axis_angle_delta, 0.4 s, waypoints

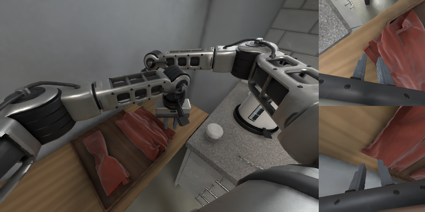R 535 -103 67, 12 32 -94, -93 37 1, 27. L 355 -174 65, 0 0 -100, 37 93 0, 23. Base. Head -22 45. Camera 116 -31 448, 66 -27 -71, -37 -93 0

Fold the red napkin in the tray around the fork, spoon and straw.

right position: 0.1 -0.1 -0.1; rotation: -0.93 0.37 0.00 0.5; gripper: 2.4
left position: 0.1 -0.2 -0.1; rotation: -0.79 -0.56 -0.25 0.3
base: 0.0 0.0 0.0
head: 0.1 0.0
